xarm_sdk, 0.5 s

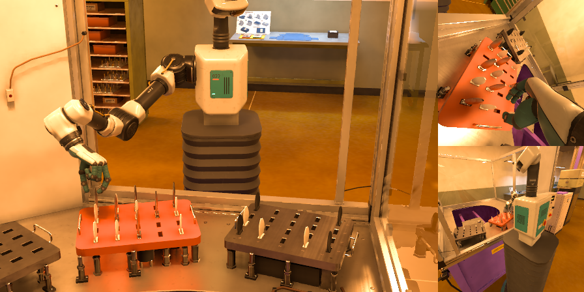R 581 -402 206, 30 -4 -95, 13 99 0, 26, tips 15 26 125, 24 68 126, 6 67 125, -10 40 66, -22 39 60. Base. Camera 2029 -52 879, -94 2 -35, 2 100 0
arm.set_servo_cartesian([580.8, -401.7, 206.5, 179.8, 17.4, 172.5])
arm.set_gripper_position(233)
arm.move_thumb(14.9, 26.3, 124.6)
arm.move_index(23.5, 67.8, 125.5)
arm.move_middle(6.4, 67.5, 125.2)
arm.move_ring(-10.0, 39.8, 65.9)
arm.move_little(-21.5, 39.0, 59.7)
base.move(0.0, 0.0, 0.0)

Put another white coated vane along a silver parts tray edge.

arm.set_servo_cartesian([581.4, -401.2, 172.6, 179.9, 17.3, 172.4])
arm.set_gripper_position(112)
arm.move_thumb(14.9, 34.2, 124.7)
arm.move_index(23.6, 59.7, 125.6)
arm.move_middle(6.4, 60.3, 125.2)
arm.move_ring(-10.1, 39.9, 65.2)
arm.move_little(-21.3, 39.0, 59.9)
base.move(0.0, -0.2, 0.0)
